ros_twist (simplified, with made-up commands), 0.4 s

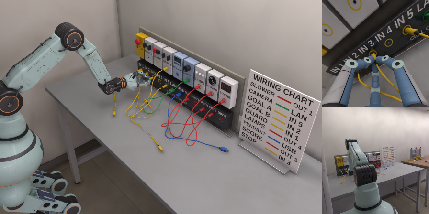R 688 29 76, 98 0 -21, -18 -43 -88, 6, tips 0 -11 147, 9 5 147, -9 6 147. Base. Camera -138 -1333 1044, 45 67 -59, 83 -56 -1

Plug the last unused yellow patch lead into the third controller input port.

twist: {linear: {x: 0.021, y: 0.001, z: 0.001}, angular: {x: 0.00, y: 0.00, z: 0.00}}
gripper: {position: 0.000}
thumb: {thumb_x: 0.000, thumb_y: 0.000, thumb_z: 0.000}
index: {index_x: 0.002, index_y: 0.001, index_z: 0.000}
middle: {middle_x: 0.000, middle_y: 0.000, middle_z: 0.000}
cmd_vel: {linear: {x: 0.000, y: 0.000}, angular: {z: 0.000}}
